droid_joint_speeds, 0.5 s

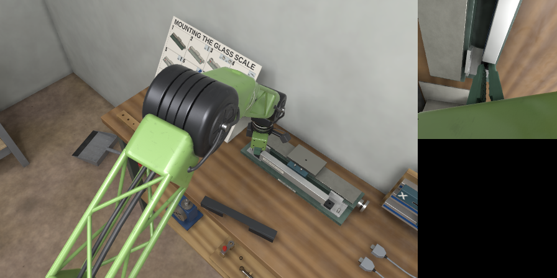R joints 2 60 75 0 46 71, 1039 -34 912, 0 0 -100, -96 -29 0, 8. Torso joints 755. Base. Camera 363 -242 1851, 54 32 -78, 51 -86 0

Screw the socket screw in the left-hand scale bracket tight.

[0.00, 0.00, -0.01, 0.01, 0.01, 0.74, 1.00, 0.000, 0.000, 0.000, 0.000]
